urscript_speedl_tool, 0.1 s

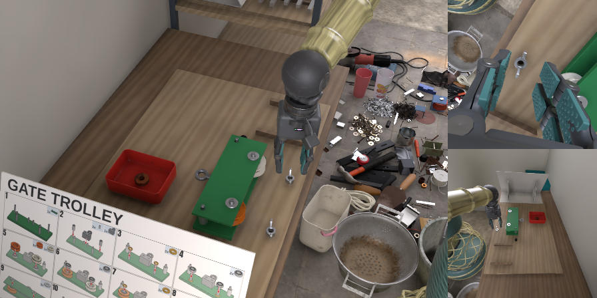R 154 792 741, 0 100 0, -100 0 6, 40. Camera 875, 1 72 70, 100 -1 0

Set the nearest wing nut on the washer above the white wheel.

speedl(in_tool([0.000, -0.006, 0.008, 0.00, 0.00, 0.00]), a=5)
rq_move(164)
